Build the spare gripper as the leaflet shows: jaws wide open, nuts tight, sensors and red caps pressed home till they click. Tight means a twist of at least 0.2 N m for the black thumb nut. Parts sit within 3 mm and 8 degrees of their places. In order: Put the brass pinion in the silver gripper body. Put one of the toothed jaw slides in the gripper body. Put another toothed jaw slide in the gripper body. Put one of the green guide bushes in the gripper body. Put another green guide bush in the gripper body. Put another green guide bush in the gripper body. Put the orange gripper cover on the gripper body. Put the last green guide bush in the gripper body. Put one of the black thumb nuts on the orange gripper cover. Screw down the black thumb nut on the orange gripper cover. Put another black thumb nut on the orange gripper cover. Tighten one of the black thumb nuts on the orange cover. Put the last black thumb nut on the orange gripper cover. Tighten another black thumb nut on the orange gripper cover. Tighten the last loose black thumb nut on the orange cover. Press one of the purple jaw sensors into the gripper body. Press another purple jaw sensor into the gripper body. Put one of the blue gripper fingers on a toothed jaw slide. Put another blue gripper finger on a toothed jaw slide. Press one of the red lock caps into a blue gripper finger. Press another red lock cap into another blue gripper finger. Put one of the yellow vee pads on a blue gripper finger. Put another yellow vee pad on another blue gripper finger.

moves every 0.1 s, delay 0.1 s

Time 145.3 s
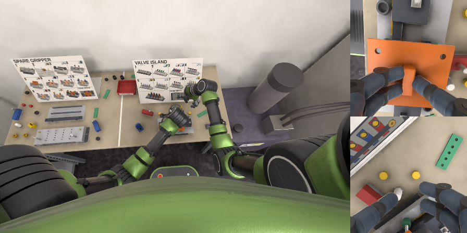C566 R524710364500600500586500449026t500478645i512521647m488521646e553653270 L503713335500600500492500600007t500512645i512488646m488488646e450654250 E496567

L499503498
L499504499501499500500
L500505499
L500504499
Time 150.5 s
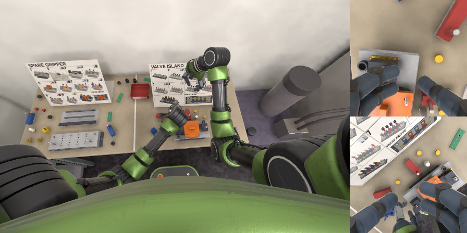C566 R524663364500600500586500449026t500478645i512521647m488521646e553650281 L502710335499600500491500600022t500520646i512481647m488481646e452654249 E496567

B521557500
B522560500
B523563499
B524565499
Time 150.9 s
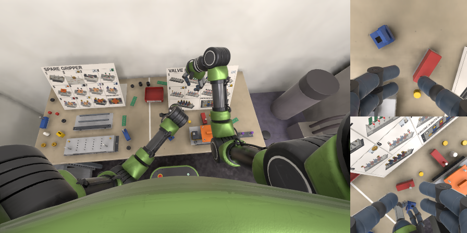C566 R524663364500600500586500449026t500478645i512521647m488521646e551650281 L502710334499600500491500600022t500520646i512481647m488481646e450654249 E496567

B525567500
B525568500
B525568499
B525567499
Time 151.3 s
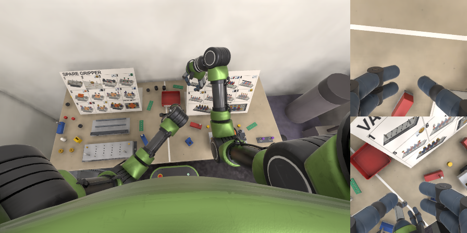C566 R524663364500600500586500449026t500478645i512521647m488521646e555650280 L502710334500600500491500600022t500520646i512481647m488481646e454654248 E496567

B524567500
B524566500
B523564499
B522561499
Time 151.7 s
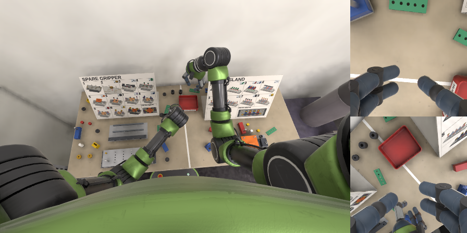C566 R524663364500600500586500449026t500478645i512521647m488521646e555650280 L503710334500600500491500600022t500520646i512481647m488481646e454654248 E496567

B521558500
B521555500
B519551500
B517547500
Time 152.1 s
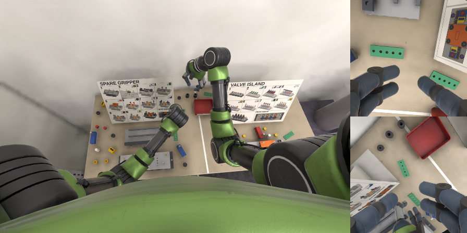C566 R524663364500600500586500449026t500478645i512521647m488521646e552650281 L503710334500600500491500600022t500520646i512481647m488481646e451654249 E496567

B515542500
B514537499
B512532499
B509526500
